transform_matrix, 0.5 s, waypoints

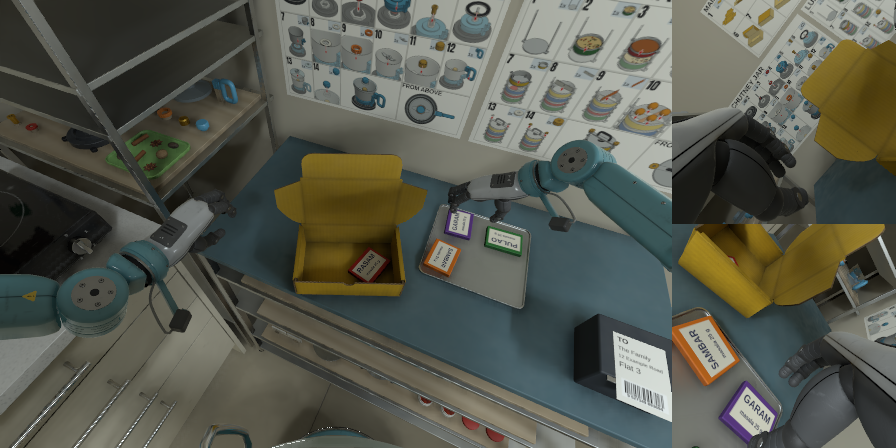R 564 -301 89, 20 -7 -98, 38 93 1, 68, tips 15 5 124, 21 88 125, 4 88 125. L 462 198 182, 64 -18 -75, -65 40 -65, 24, tips 15 -27 124, 21 -67 126, 4 -66 125. Base. Head 0 52. Camera 117 0 621, 62 0 -79, 0 -100 0
right matrix: -0.904 0.376 0.203 0.564 0.369 0.926 -0.074 -0.301 -0.216 0.008 -0.976 0.089; gripper: 0.068; thumb: 0.015 0.005 0.124; index: 0.021 0.088 0.125; middle: 0.004 0.088 0.125
left matrix: -0.413 -0.651 0.637 0.462 -0.900 0.397 -0.179 0.198 -0.137 -0.647 -0.750 0.182; gripper: 0.024; thumb: 0.015 -0.027 0.124; index: 0.021 -0.067 0.126; middle: 0.004 -0.066 0.125
base: 0.000 0.000 0.000
head: 0.000 0.908

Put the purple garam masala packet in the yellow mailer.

right matrix: -0.909 0.348 0.229 0.591 0.337 0.937 -0.088 -0.314 -0.245 -0.003 -0.969 0.080
left matrix: -0.414 -0.651 0.637 0.462 -0.900 0.397 -0.180 0.198 -0.136 -0.647 -0.750 0.182; middle: 0.004 -0.067 0.125
head: 0.002 0.908
